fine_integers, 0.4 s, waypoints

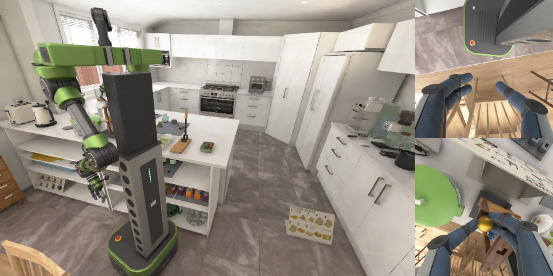R 757 -364 1225, -1 -1 -100, -68 -74 1, 16, tips 0 -16 143, 12 17 145, -12 17 145. L 36 219 840, 0 0 -100, -100 0 0, 40, tips 0 29 145, 12 -28 146, -12 -28 146. Base. Camera -915 584 1675, 44 -78 -44, -86 -51 4
75740,-36361,122479,29180,-11399,-33,1610,0,-1638,14333,1152,1652,14517,-1152,1713,14543,3647,21901,84044,-22234,22177,61,3962,0,2881,14505,1152,-2791,14641,-1152,-2790,14641,0,0,0

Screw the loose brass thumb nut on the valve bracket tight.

75751,-36319,122300,22509,-21958,6,163,0,-189,13734,1152,450,14117,-1152,461,14093,3670,21915,84041,-22228,22172,65,3892,0,2962,14597,1151,-2823,14699,-1152,-2823,14699,39,-49,-9
